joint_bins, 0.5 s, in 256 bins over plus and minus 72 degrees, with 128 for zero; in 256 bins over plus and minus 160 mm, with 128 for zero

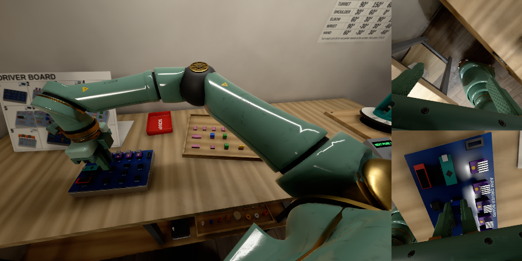R joints 114 5 -100 73 -109 102 -23, 548 16 70, 0 0 -100, 85 -53 0, 15. L joints 146 64 -107 103 164 -136 91, 452 359 237, 0 0 -100, 0 -100 0, 110. Torso joints 229. Base. Head -38 40. Camera 182 -52 412, 61 -47 -64, -61 -79 0

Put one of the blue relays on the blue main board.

126 128 127 128 127 127 128 0 128 128 128 128 128 128 128 255 128 128 128 128 128 128
